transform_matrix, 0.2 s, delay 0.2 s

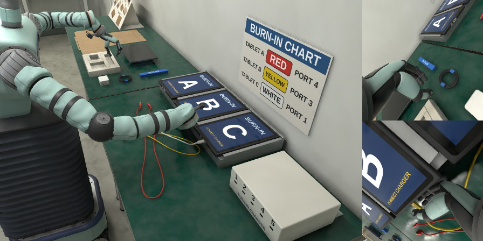R 598 -239 46, 12 99 -6, 4 -6 -100, 21, tips 14 22 104, 18 57 105, 2 56 105. L 437 277 133, 0 0 -100, -99 17 0, 20, tips 13 -23 104, 18 -55 105, 3 -56 105. Base. Camera 244 -1178 720, 30 76 -58, 93 -36 0
right matrix: 0.992 0.037 0.123 0.598 -0.121 -0.061 0.991 -0.239 0.045 -0.997 -0.056 0.046; gripper: 0.021; thumb: 0.014 0.022 0.104; index: 0.018 0.057 0.105; middle: 0.002 0.056 0.105
left matrix: -0.172 -0.985 -0.001 0.437 -0.985 0.172 -0.001 0.277 0.001 0.001 -1.000 0.133; gripper: 0.020; thumb: 0.013 -0.023 0.104; index: 0.018 -0.055 0.105; middle: 0.003 -0.056 0.105
base: 0.000 0.000 0.000

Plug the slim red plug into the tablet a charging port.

right matrix: 0.992 0.037 0.123 0.597 -0.121 -0.061 0.991 -0.246 0.045 -0.997 -0.056 0.047; thumb: 0.013 0.022 0.105; middle: 0.003 0.056 0.105
left gripper: 0.021; index: 0.018 -0.056 0.105
